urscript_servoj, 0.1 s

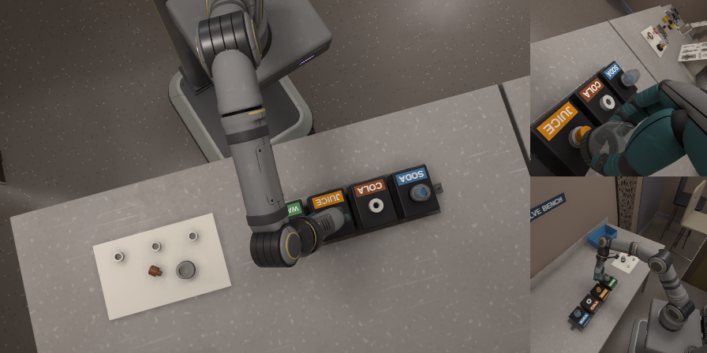R joints 34 34 16 73 28 80 -104, 511 -84 167, 0 0 -100, 22 97 0, 30, tips 12 17 104, 18 59 105, 4 60 105. Torso joints 538. Base. Camera 484 -203 1094, -11 8 -99, 54 84 0
servoj([0.5977, 0.5947, 0.2824, 1.2740, 0.4951, 1.4041, -1.8138])
rq_move(161)
set_thumb([0.012, 0.017, 0.104])
set_index([0.018, 0.059, 0.105])
set_middle([0.004, 0.060, 0.105])
set_torso([0.538])
set_base([0.000, 0.000, 0.0000])

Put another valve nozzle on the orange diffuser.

servoj([0.5407, 0.6443, 0.3096, 1.2570, 0.4611, 1.4051, -1.8596])
rq_move(207)
set_thumb([0.013, 0.031, 0.101])
set_index([0.017, 0.051, 0.103])
set_middle([0.004, 0.054, 0.103])
set_base([0.000, 0.000, 0.0001])
